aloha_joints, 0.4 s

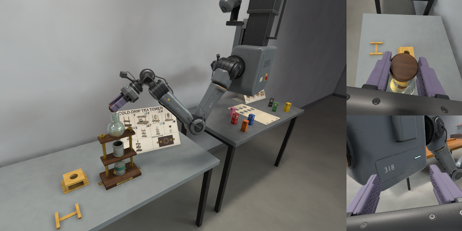R joints 53 71 -58 130 -30 78 -120, 228 -136 530, -71 69 10, 70 71 4, 81. L joints 7 26 57 116 -23 -89 -150, 338 750 431, 33 72 -61, 90 -43 -2, 42. Torso joints 453. Base. Camera -353 1162 757, 57 -70 -42, -76 -65 5
[0.125, 0.447, 1.000, 2.020, -0.396, -1.553, -2.620, 0.45, 0.923, 1.244, -1.019, 2.277, -0.525, 1.364, -2.086, 0.86, 0.453, 0.000, 0.000, 0.000]

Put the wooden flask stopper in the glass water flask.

[0.119, 0.422, 0.997, 2.019, -0.390, -1.536, -2.604, 0.35, 0.922, 1.246, -1.019, 2.279, -0.524, 1.363, -2.086, 0.86, 0.453, 0.000, 0.000, 0.000]
